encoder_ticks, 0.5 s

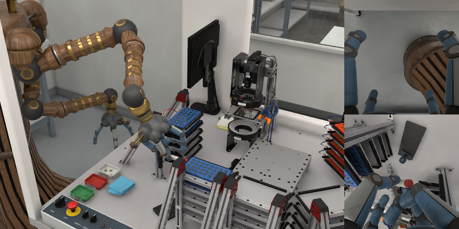R joints -1 109 103 105 100 74 -11, 597 -704 1046, 42 -9 -90, 12 99 -4, 12, tips 0 -18 179, -26 0 114, 0 14 177, -60 0 179. L joints -101 57 113 117 -50 -88 66, 440 13 687, 0 0 -100, 0 -100 0, 195, tips 0 110 179, 110 0 179, 0 -110 179, -110 0 179. Torso joints 294. Camera 320 -1954 1950, 20 85 -49, 97 -23 -1
2038,3294,3217,3247,3191,2887,1921,12,0,-18,179,-26,0,114,0,14,177,-60,0,179,900,2691,3332,3382,1476,1048,2799,195,0,110,179,110,0,179,0,-110,179,-110,0,179,294

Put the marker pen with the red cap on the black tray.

2101,3221,3292,3307,3335,2851,1823,0,0,-14,177,-26,0,114,0,9,175,-59,0,179,900,2691,3332,3382,1477,1048,2799,195,0,110,179,110,0,179,0,-110,179,-110,0,179,294
